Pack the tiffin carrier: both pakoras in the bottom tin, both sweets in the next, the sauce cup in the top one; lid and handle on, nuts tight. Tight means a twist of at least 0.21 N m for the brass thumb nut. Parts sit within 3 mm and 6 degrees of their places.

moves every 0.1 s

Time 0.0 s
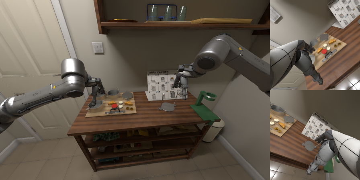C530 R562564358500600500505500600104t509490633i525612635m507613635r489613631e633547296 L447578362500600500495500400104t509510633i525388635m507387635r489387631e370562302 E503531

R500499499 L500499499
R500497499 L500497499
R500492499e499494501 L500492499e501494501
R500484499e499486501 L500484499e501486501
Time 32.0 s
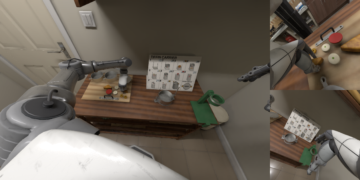C551 R601558298500600500518500598104t509490633i525612635m507613635r489613631e653538215 L473654380501600507507493600016t515473635i516427636m507453580r489456571e415578349 E525551

Lt501489497i501506498m500500498r500500498
Lt502484495i502511496m500500496r500500497
Lt501486496i502513496r500500497
Lt501486496i502515496m500500497r500500497
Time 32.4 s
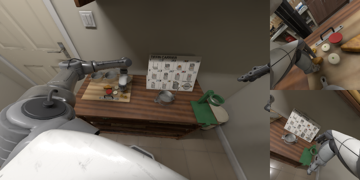C551 R601558298500600500518500598104t509490633i525612635m507613635r489613631e653538215 L473654380501600507507493600014t515469634i517426635m507453576r489456568e415578348 E525551

Lt501487497m500500497r500500497
L500496499t501487497m500500497r500500497
L500490499t501486497m500500497r500499497
L505484498500499500500t501486497m500500497r500499497
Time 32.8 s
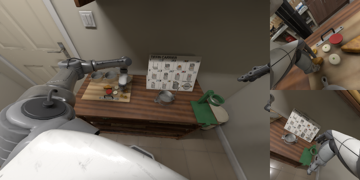C551 R601558298500600500518500598104t509490633i525612635m507613635r489613631e653538215 L473652380501600507507493600014t515470634i517427635m507453572r489456564e414577349 E525551

L514480495500497500500t501486496m500500497r500499497
L527477493500494500500t501486496m500500497r500499497e513492508
L539475490500492500500t501486496m500499497
L547473489500491500500t501486496r500499499
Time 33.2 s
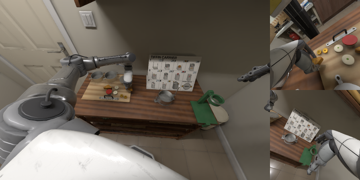C551 R601558298500600500518500598104t509490633i525612635m507613635r489613631e653538215 L486642377500600507498493600014t515469634i517427635m507452568r489455561e418574351 E525551

L550473488500490500500t501486496r500499499
L551472488500490500500t501486496
L550472487500490499500t501486497
L550472488500490499500t501486497
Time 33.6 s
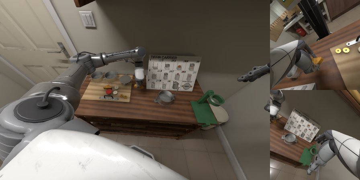C551 R601559298500600500518500598104t509490633i525612635m507613635r489613631e653538215 L505632372498600508485492599014t515469634i517427635m507452568r489454560e429573355 E525551

L549473488500489499500t501486496e533492509
L549473488500489499500t501486496e534490508
L549472488500490499500t501486496e535491506
L550472488500490499500t500486496e538491505
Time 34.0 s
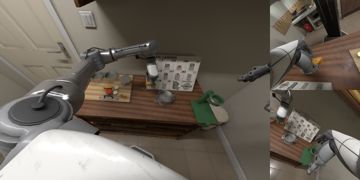C551 R601559298500600500518500598104t509490633i525612635m507613635r489613631e653538215 L529619367497600507468492594014t515469634i517427635m507452568r489454560e443569358 E525551

L550473487500490499500t500486496e538492503
L548482488500490499500t500486496e538495501
L545498489500490499500t500487496e536501498
L537517491500492499500t500487496
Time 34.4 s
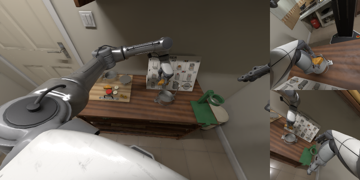C551 R601558298500600500518500598104t509490633i525612635m507613635r489613631e653538215 L549615363496600506455493589014t515469634i517427635m507452568r489454560e458566359 E525551

L526531493500495499500t500486496
L517538495500496499500t500486497
L513538497501496499500t500486497
L510532497t500486497
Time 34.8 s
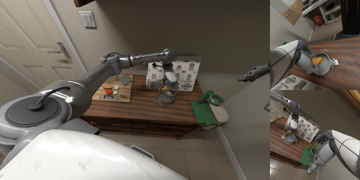C551 R601558298500600500518500598104t509490633i525612635m507613635r489613631e653538215 L558630361496600506450493586014t515469634i517427635m507452568r489454560e467574356 E525551

L507524497501499499500t500486496
L504514498501499499500t500486496
Lt500486496
L498501500t500487496
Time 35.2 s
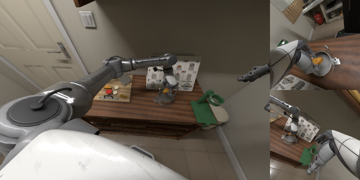C551 R601559298500600500518500598104t509490633i525612635m507613635r489613631e653538215 L560635360496600506449493585014t515469634i517427635m507452568r489454560e469578354 E525551

Lt500487496
Lt500486496
Lt500486497
Lt500486497
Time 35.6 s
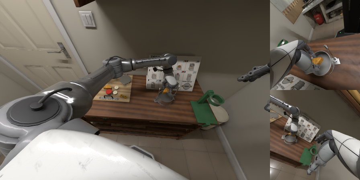C551 R601558298500600500518500598104t509490633i525612635m507613635r489613631e653538215 L560635360496600506449492586014t515469634i517427635m507452568r489454560e469578354 E525551

Lt500486496
Lt500486496
Lt500486496
Lt500487496
L498499499t500487496
Lt500487496
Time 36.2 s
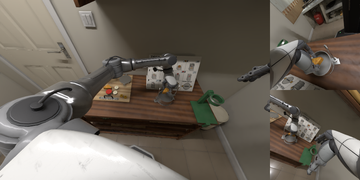C551 R601558298500600500518500598104t509490633i525612635m507613635r489613631e653538215 L559636360496600507449492586014t515469634i517427635m507452568r489454560e469578354 E525551

Lt500486497
L498499500t500486497
Lt500486497
L498500500t500486496
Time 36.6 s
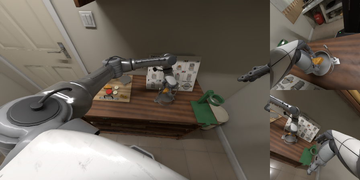C551 R601558298500600500518500598104t509490633i525612635m507613635r489613631e653538215 L559636360496600507449492586014t515469634i517427635m507452568r489454560e469578354 E525551

L498506499500500499500t500486496
L497513499501500497500t500486496
L497519500501500497500t500487496
L497521500501501498500t500487496e500509496
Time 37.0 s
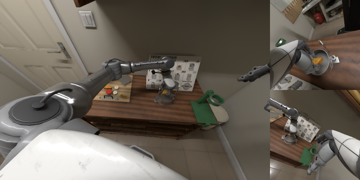C551 R601558298500600500518500598104t509490633i525612635m507613635r489613631e653538215 L559642361499600507449493586014t515469634i517427635m507452568r489454560e467581353 E525551

L498523500t500486496e502509495
L499521500501500499500t500486496e504508496
L499516499t500486497e504508496
L499511499t500487497
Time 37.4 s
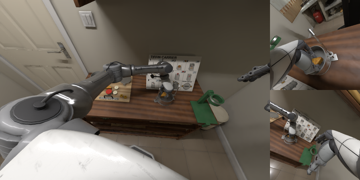C551 R601558298500600500518500598104t509490633i525612635m507613635r489613631e653538215 L559650361500600508449493586014t515469634i517427635m507452568r489454560e468585352 E525551

L499506499t500487496
Lt500486496
Lt500486496
Lt500486497
